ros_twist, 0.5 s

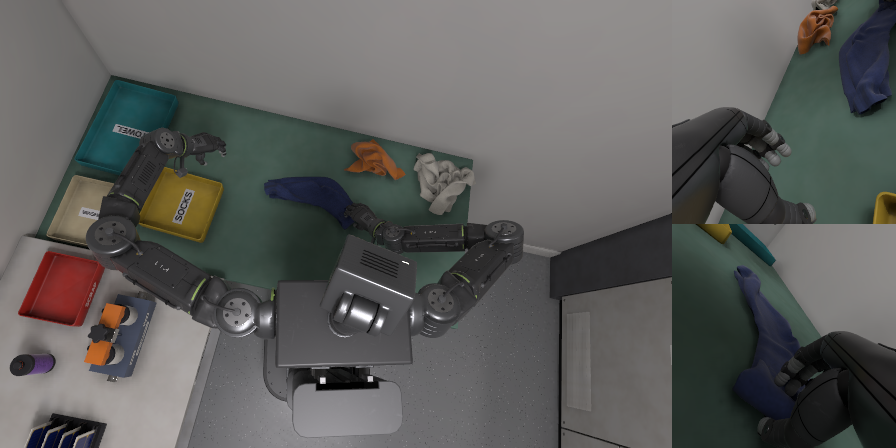R 399 -89 19, 24 20 -95, 73 61 31, 30, tips 13 18 104, 18 61 105, 4 61 105, -11 61 102, -23 63 92. L 553 347 132, 5 -7 -100, -54 84 -9, 45, tips 13 -10 104, 18 -68 105, 3 -68 105, -10 -68 102, -23 -70 92. Base. Camera 6 103 1213, 30 -11 -95, -2 -99 11

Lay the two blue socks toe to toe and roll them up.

right_twist: {linear: {x: 0.003, y: 0.003, z: -0.001}, angular: {x: 0.00, y: 0.00, z: 0.00}}
right_gripper: {position: 0.022}
right_thumb: {thumb_x: 0.000, thumb_y: 0.009, thumb_z: 0.000}
right_index: {index_x: 0.000, index_y: -0.008, index_z: 0.000}
right_middle: {middle_x: 0.000, middle_y: -0.009, middle_z: 0.000}
right_ring: {ring_x: 0.000, ring_y: -0.008, ring_z: 0.000}
right_little: {little_x: 0.000, little_y: -0.013, little_z: 0.000}
left_twist: {linear: {x: 0.000, y: 0.000, z: 0.000}, angular: {x: 0.00, y: 0.00, z: 0.00}}
left_gripper: {position: 0.045}
left_thumb: {thumb_x: 0.000, thumb_y: 0.000, thumb_z: 0.000}
left_index: {index_x: 0.000, index_y: 0.000, index_z: 0.000}
left_middle: {middle_x: 0.000, middle_y: 0.000, middle_z: 0.000}
left_ring: {ring_x: 0.000, ring_y: 0.000, ring_z: 0.000}
left_little: {little_x: 0.000, little_y: 0.000, little_z: 0.000}
cmd_vel: {linear: {x: 0.000, y: 0.000}, angular: {z: 0.000}}
